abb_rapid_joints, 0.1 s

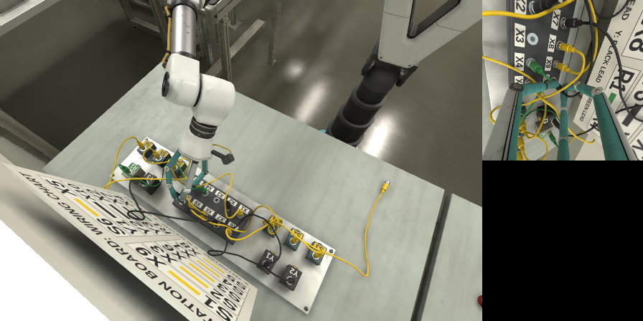R joints 88 67 -97 97 -123 53 -113, 671 -388 82, 62 -12 -78, 70 -36 61, 6, tips 0 -15 199, 2 4 200, -5 7 199. Torso joints 389. Base. Camera 771 -139 688, -40 -22 -89, -46 89 -2
MoveAbsJ [88.4,67.1,-97.2,97.1,-123.4,53.4,-113.2], vmax, fine, tool0;
g_MoveTo 5.6;
Set_thumb [0.0,-15.1,198.6];
Set_index [1.8,3.7,199.8];
Set_middle [-5.2,6.5,199.4];
Set_torso [389.4];
Set_base [0.0,0.0,0.0];

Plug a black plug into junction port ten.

MoveAbsJ [88.1,66.9,-97.3,96.8,-123.6,53.1,-113.2], vmax, fine, tool0;
g_MoveTo 0.0;
Set_thumb [0.0,-10.3,197.0];
Set_index [-2.1,0.4,198.3];
Set_middle [0.5,1.2,196.9];
Set_base [0.0,0.1,0.0];
